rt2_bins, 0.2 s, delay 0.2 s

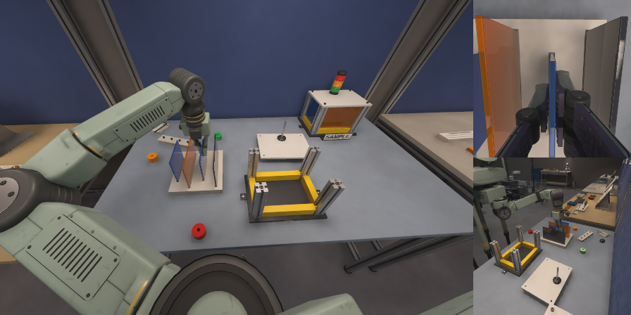R 697 -17 105, 14 -3 -99, -21 -98 0, 5. Base. Camera 235 -22 499, 69 -19 -70, -27 -96 0

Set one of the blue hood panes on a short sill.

0 128 129 129 128 128 128 255 128 128 128
